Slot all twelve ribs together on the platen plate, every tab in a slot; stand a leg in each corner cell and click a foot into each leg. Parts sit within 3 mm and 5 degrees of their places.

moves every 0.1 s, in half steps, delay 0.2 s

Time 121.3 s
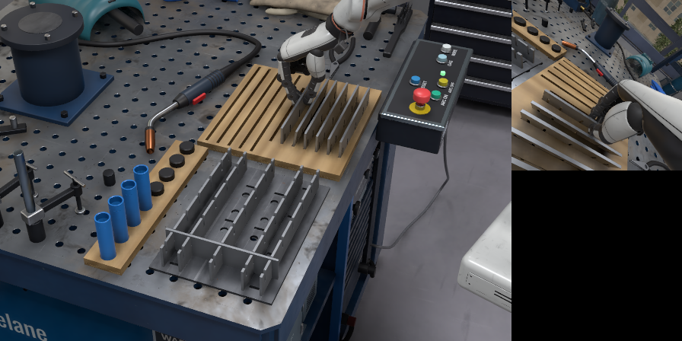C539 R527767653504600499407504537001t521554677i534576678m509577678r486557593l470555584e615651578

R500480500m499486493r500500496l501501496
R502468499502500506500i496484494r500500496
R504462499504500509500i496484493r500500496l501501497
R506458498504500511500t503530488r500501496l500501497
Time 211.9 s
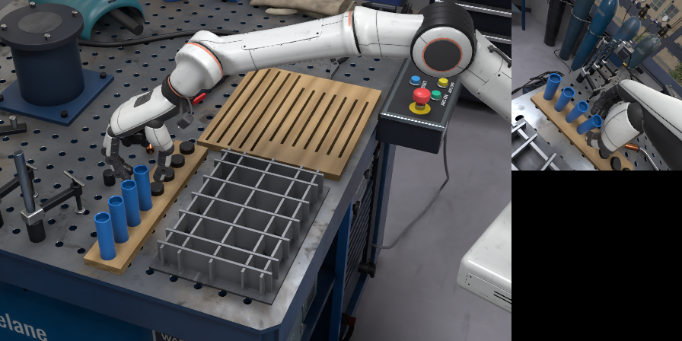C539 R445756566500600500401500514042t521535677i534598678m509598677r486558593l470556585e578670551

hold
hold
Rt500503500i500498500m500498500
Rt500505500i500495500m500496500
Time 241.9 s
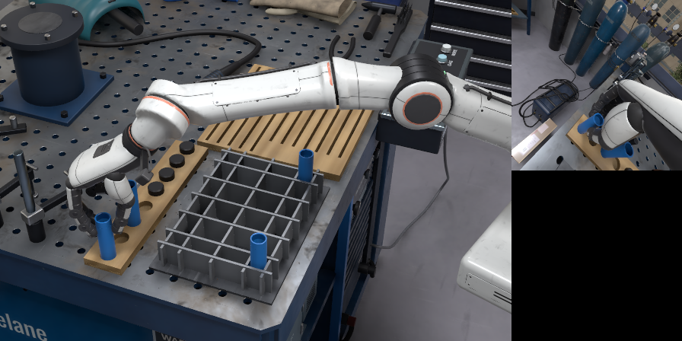C539 R431756532500600500401500514020t521545676i535587678m509584677r486557585l470558576e568686536

R504468500t503522493i497486495m499492497
R504450500r499502498l500501498
R511436500
R533426502t503522493r499502499
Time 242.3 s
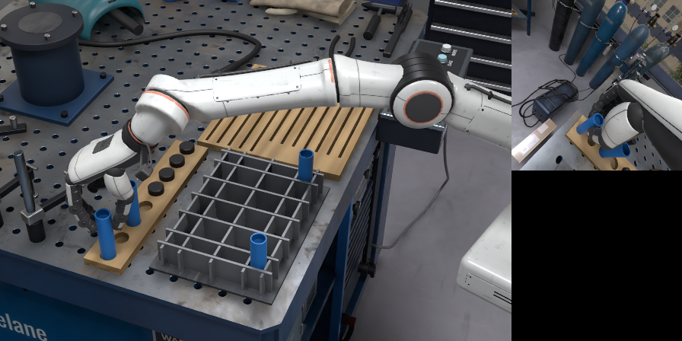C539 R431752532500600500401500514019t521545676i534587678m508583677r486558581l469559573e569685536

R561432502
R578454502
R582478502
R585494503
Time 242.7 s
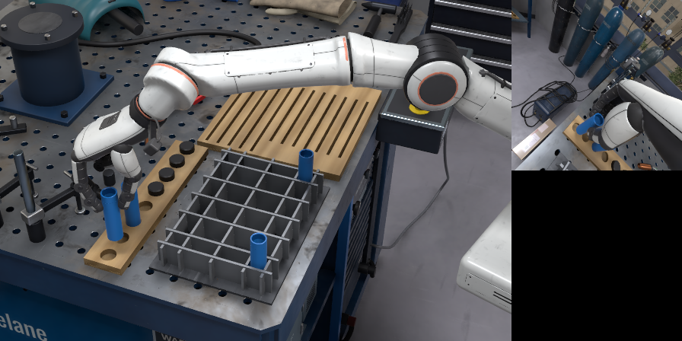C539 R440738532499600500401499514019t521545676i534587678m508583677r486560580l469559572e579668536

R588494504
R581496503
R561500502
R537506501
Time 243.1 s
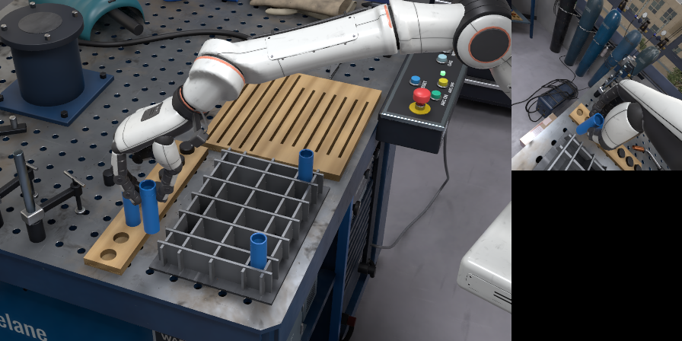C539 R458737533499600500401499514019t521545676i534587678m508583677r486560580l469559572e595652537

R518510502
R507510502
R503508501
R503502501
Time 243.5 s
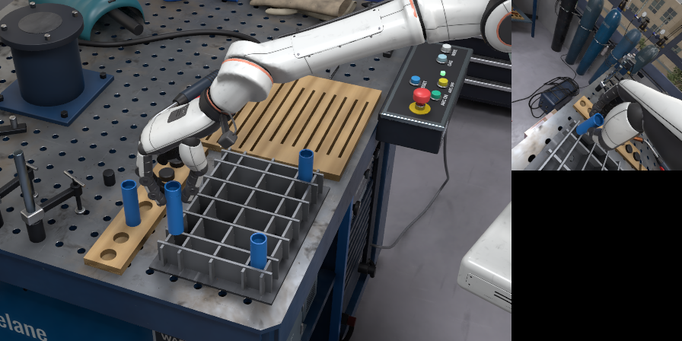C539 R464739533500600500401500514019t521545676i534587678m508583677r486560580l469559572e598650537

R503498501
hold
hold
R502500499i498485495m500493497r500501499
R502504499
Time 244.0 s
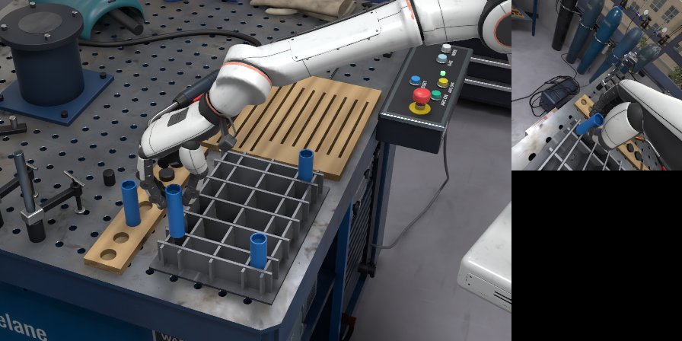C539 R464740533500600500401500514019t521545676i534587678m508583677r486560580l469559572e598650537

R504504499
R504504500
R503504501
R503508501
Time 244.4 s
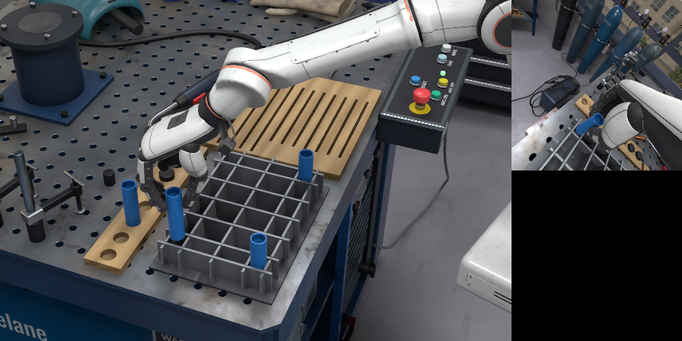C539 R464742533500600500401500514019t521545676i535587678m508583677r486561579l469559572e598651537

R503508501
R504510500
R504514500
R504520499
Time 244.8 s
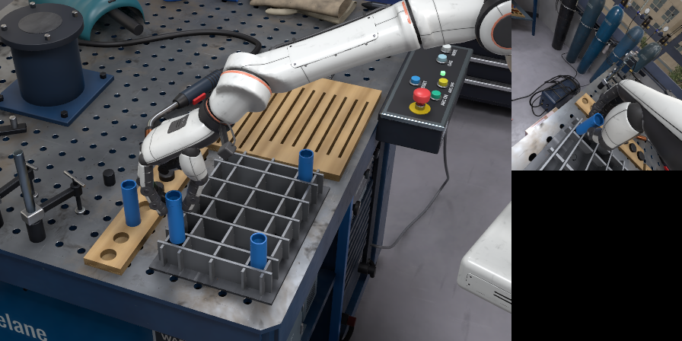C539 R464745533500600500401500514019t521545676i535587678m508583677r486561579l469559572e597651537

R502524499t504522494i496484495m500494498
R503526501
R503526501
R504524500
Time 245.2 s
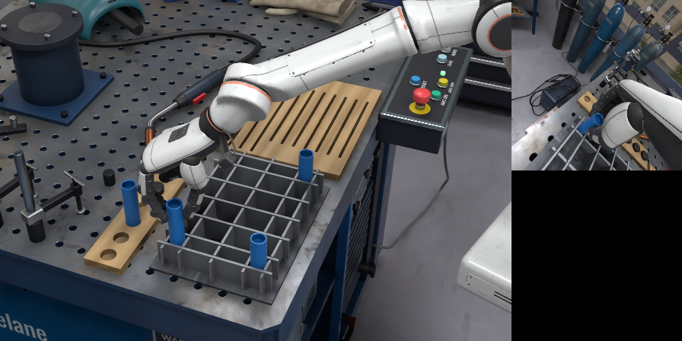C539 R464750533500600500401500514019t521545676i534588679m508584677r486561579l469559572e595652537

R504520500
R504516500
R503508501
R502504499
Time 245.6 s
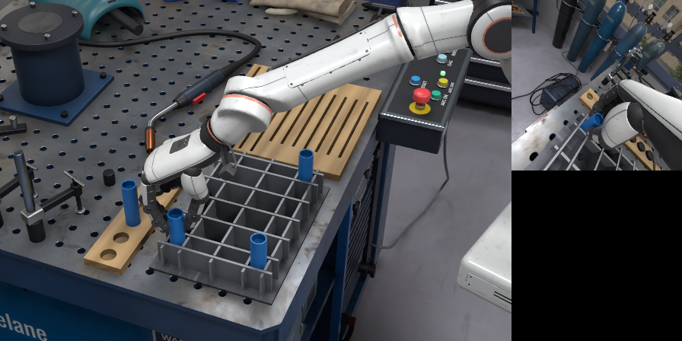C539 R464756533500600500401500514019t521545677i534588679m508584677r486561579l469559572e594653537

hold
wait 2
R503502501t502511497i499491497m500497499
Rt501500500i500499500m500499500
Rt500499500i500501500m500501500
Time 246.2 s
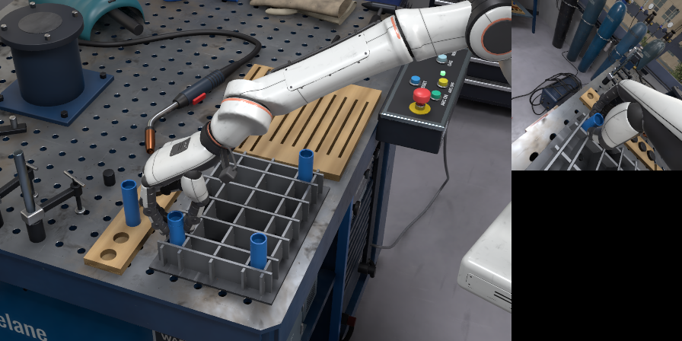C539 R464756533500600500401500514020t521545677i534588679m508584677r486561579l469559572e594654537

Rt500499500i499502500m500502500
Rt500499500i499503500m500503500
Rt500498500i500503500m500503500
Rt500492499i500508499m500511500r500498505l501498505
Ri500506499l500498505
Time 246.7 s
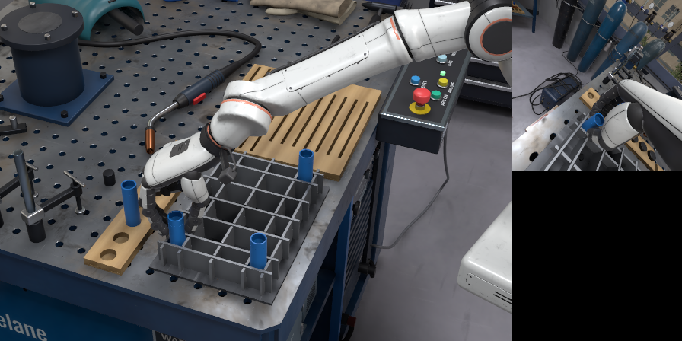C539 R464757533500600500401500514025t521542677i533591679m508586678r486561579l469559572e593654537

Rt501496500r500498510l501497508
Rr500499507l500499505
R504490500m501500500r500500505l500500504
R504478500r500500503l501500502
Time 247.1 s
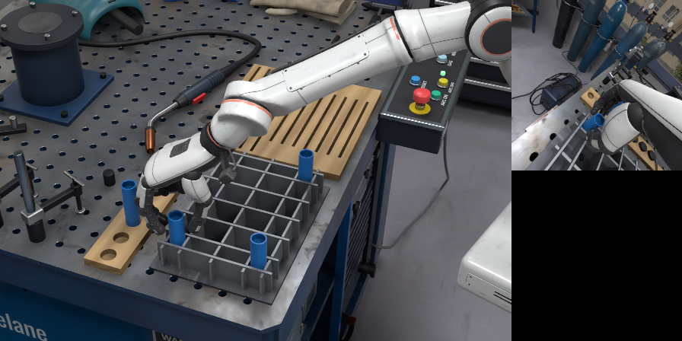C539 R464757533500600500401500514040t521535676i533597678m508597678r486558587l469556579e593654537

R502464499i500499500r500500503l501500502
R502452499l501500502
R499434503t500499500i500501500m500502500r500499502l500500502
R495410509
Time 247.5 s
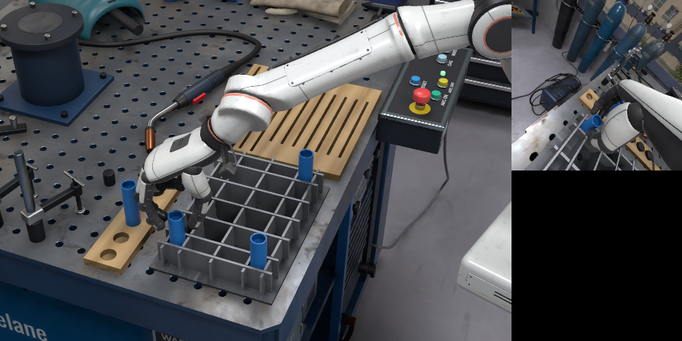C539 R464752533500600500401500514039t521536677i533597678m509596678r486558592l470556582e595652537

R477410524r500499501l501499501
R454428546l501499501
R435460564500500500500
R423484573
